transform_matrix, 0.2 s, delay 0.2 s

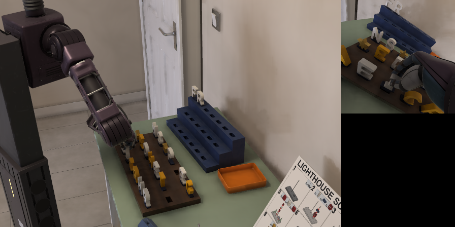R 255 -152 89, 12 17 -98, 93 -36 5, 8, tips 12 27 105, 20 48 106, 5 48 105, -8 33 51, -17 33 46. Base. Camera -541 -1447 1063, 54 69 -48, 77 -64 -4
matrix: 0.342 0.932 0.121 0.255 0.918 -0.359 0.171 -0.152 0.203 0.052 -0.978 0.089; gripper: 0.008; thumb: 0.012 0.027 0.105; index: 0.020 0.048 0.106; middle: 0.005 0.048 0.105; ring: -0.008 0.033 0.051; little: -0.017 0.033 0.046
base: 0.000 0.000 0.000

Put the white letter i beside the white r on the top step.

matrix: 0.343 0.932 0.121 0.255 0.917 -0.360 0.170 -0.152 0.202 0.053 -0.978 0.140; gripper: 0.000; thumb: 0.015 0.050 0.095; index: 0.017 0.035 0.101; middle: 0.004 0.039 0.101; ring: -0.008 0.034 0.047; little: -0.018 0.034 0.044
